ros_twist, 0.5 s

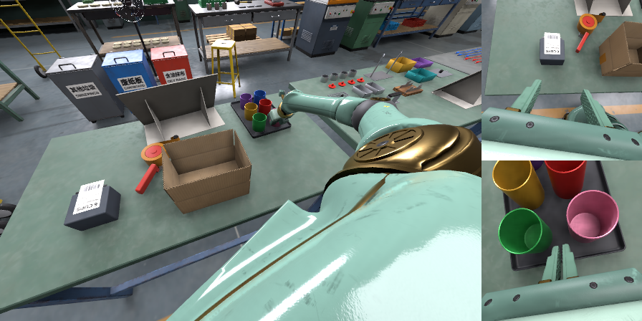R 511 -627 822, 48 -16 -86, -32 -95 0, 6. L 433 266 1085, 47 -33 -82, -57 -82 0, 70. Base. Head -42 52. Camera 126 -51 1358, 46 -41 -79, -67 -74 0

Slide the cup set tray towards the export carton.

right_twist: {linear: {x: 0.008, y: -0.001, z: -0.083}, angular: {x: 0.00, y: 0.00, z: 0.00}}
right_gripper: {position: 0.008}
left_twist: {linear: {x: 0.000, y: 0.000, z: 0.000}, angular: {x: 0.00, y: 0.00, z: 0.00}}
left_gripper: {position: 0.070}
cmd_vel: {linear: {x: 0.000, y: 0.000}, angular: {z: 0.000}}
head: {pan: 0.00, tilt: 0.00}
